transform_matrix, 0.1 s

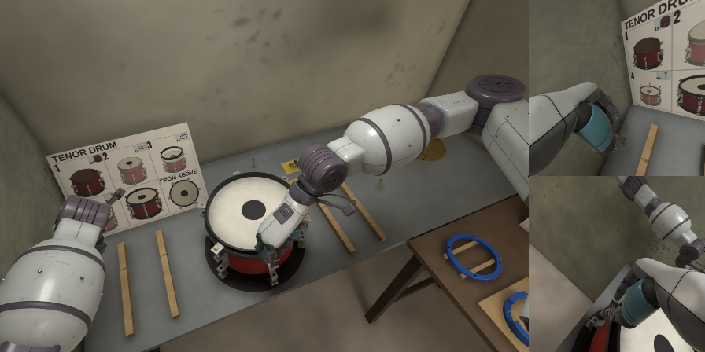R 549 -46 197, 3 7 -100, 17 98 8, 6, tips 22 39 153, 24 78 155, 9 53 89. L 940 272 143, 0 0 -100, -89 -45 0, 32, tips 22 -32 153, 30 -84 155, 6 -84 154. Base. Camera 323 218 877, 47 -47 -75, -71 -70 0
right matrix: -0.985 0.169 0.033 0.549 0.171 0.983 0.071 -0.046 -0.021 0.076 -0.997 0.197; gripper: 0.006; thumb: 0.022 0.039 0.153; index: 0.024 0.078 0.155; middle: 0.009 0.053 0.089
left matrix: 0.451 -0.893 0.000 0.940 -0.893 -0.451 0.000 0.272 0.000 0.000 -1.000 0.143; gripper: 0.032; thumb: 0.022 -0.032 0.153; index: 0.030 -0.084 0.155; middle: 0.006 -0.084 0.154
base: 0.000 0.000 0.000

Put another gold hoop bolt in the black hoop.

right matrix: -0.985 0.169 0.033 0.549 0.171 0.983 0.071 -0.046 -0.021 0.076 -0.997 0.198; thumb: 0.022 0.038 0.153; index: 0.023 0.077 0.155; middle: 0.009 0.053 0.091
left matrix: 0.451 -0.893 0.000 0.939 -0.893 -0.451 0.000 0.272 0.000 0.000 -1.000 0.143; gripper: 0.031; index: 0.030 -0.085 0.155
